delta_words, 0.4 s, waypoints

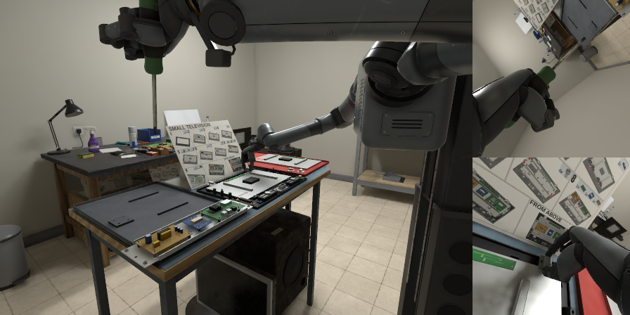R 55 338 1276, -4 100 2, -61 -4 79, 10, tips 16 27 124, 25 61 125, 6 45 63, -14 43 56. L -189 -83 390, -98 12 -12, 11 -13 -99, 0, tips 23 -35 94, 25 -44 66, 6 -38 65, -13 -38 60. Base. Camera 370, 0 22 98, 100 1 0

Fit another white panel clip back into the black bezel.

R down 4 tipaway 0 close 10t502510498i499490497m500500500r500499500 L up 1 tipaway 0t500499500i500499498m500501494r500500500 B500500500
